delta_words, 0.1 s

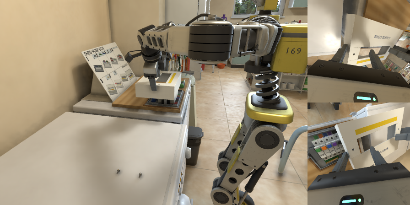R 49 247 974, -11 88 -47, -22 -48 -85, 66. L 7 246 795, 11 87 47, 20 -48 85, 66. Base. Camera 1277, 0 39 92, 100 1 0

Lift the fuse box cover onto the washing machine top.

R left 8 up 3 near 35 tipnear 1 tipleft 1 close 2 L left 6 up 2 near 25 tipaway 1 close 2 B500500500
